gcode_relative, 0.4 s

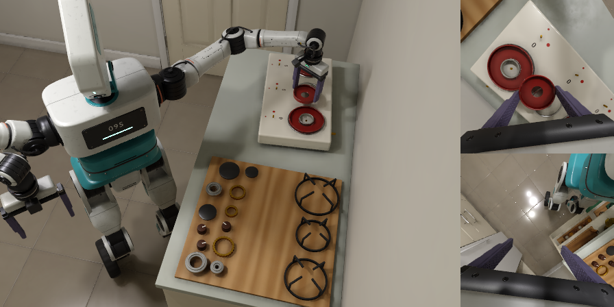R 330 -292 283, 0 0 -100, 0 100 0, 128. L 161 751 129, 0 -1 -100, -96 -27 0, 95. Base. Camera 1138 -163 1452, -52 30 -80, 50 87 0

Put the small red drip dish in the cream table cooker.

T2 G91 G1 X-33.3 Y40.2 Z-12.4 A0.1 B-0.1 C5.9 S86.7
